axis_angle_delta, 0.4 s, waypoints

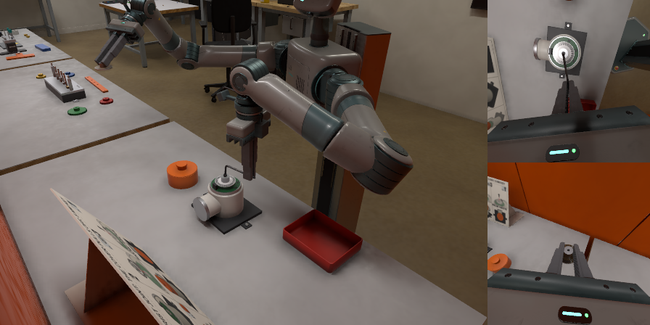R 794 -102 327, 62 56 -56, 67 -74 0, 22. L 439 433 153, -1 -1 -100, -75 -66 1, 4. Base. Camera 666 1175 665, -23 -82 -52, -96 27 0

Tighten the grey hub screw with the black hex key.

right position: 0.0 0.0 0.0; gripper: 0.0
left position: 3.6 2.0 0.2; rotation: 0.00 -0.03 -1.00 29.9; gripper: 0.0
base: 0.0 0.0 0.0
